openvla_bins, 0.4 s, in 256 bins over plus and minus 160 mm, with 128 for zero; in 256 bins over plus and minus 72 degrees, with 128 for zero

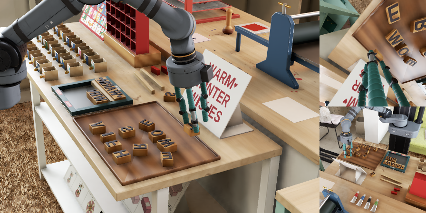R 101 41 1491, 18 83 52, -87 38 -31, 47. Base. Camera 766, 1 -90 -44

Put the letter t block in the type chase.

87 103 161 128 106 117 85 128 128 128
